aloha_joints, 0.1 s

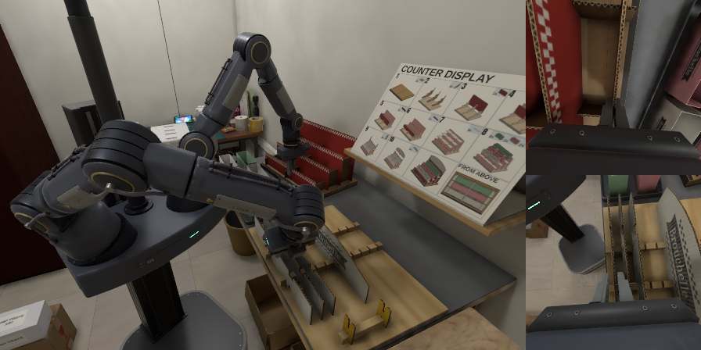R joints -25 69 13 60 -5 76 65, 449 141 98, -41 21 -89, 45 89 0, 15. L joints 44 19 -35 110 11 34 -100, 167 562 55, 0 0 -100, -30 -96 0, 3. Torso joints 593. Base. Camera 759 -250 585, -60 64 -47, 74 67 -4
[0.764, 0.340, -0.605, 1.920, 0.184, 0.599, -1.744, 0.03, -0.430, 1.207, 0.229, 1.047, -0.086, 1.322, 1.137, 0.14, 0.593, 0.000, 0.000, 0.000]

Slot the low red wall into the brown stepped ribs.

[0.759, 0.335, -0.609, 1.921, 0.179, 0.604, -1.739, 0.16, -0.413, 1.226, 0.254, 1.046, -0.115, 1.309, 1.146, 0.14, 0.591, 0.000, 0.000, 0.000]
